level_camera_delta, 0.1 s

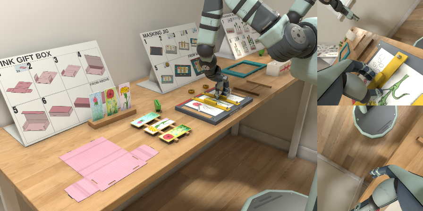R 731 410 1397, 83 37 42, -33 93 -17, 81, tips 12 -10 103, 20 89 104, 5 90 105, -8 34 55. L 267 496 1147, 1 100 1, -69 2 -72, 30, tips 12 -19 105, 20 -61 105, 5 -61 105, -8 -33 54. Base. Camera 531, 0 43 90, 100 0 0

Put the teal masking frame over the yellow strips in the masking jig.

R500500500500500500499t500500500i500500500m500500500r500500500 L500485501500500500499t500500500i500501500m500501500r500500500 B500500500
